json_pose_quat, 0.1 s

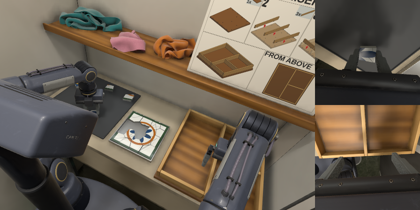R 278 -362 173, 0 0 -100, 0 -100 0, 110. L 365 226 50, 0 0 -100, 54 -84 0, 37. Base. Camera -87 -225 717, 68 21 -70, 41 -91 12
{"right": {"position": [0.278, -0.362, 0.173], "rotation": [0.000, -1.000, 0.001, 0.000], "gripper": 0.110}, "left": {"position": [0.365, 0.226, 0.050], "rotation": [0.001, -0.960, -0.280, 0.002], "gripper": 0.037}, "base": [0.000, 0.000, 0.000]}

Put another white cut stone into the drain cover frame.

{"left": {"position": [0.373, 0.189, 0.050], "rotation": [-0.002, -0.933, -0.361, -0.002], "gripper": 0.034}}
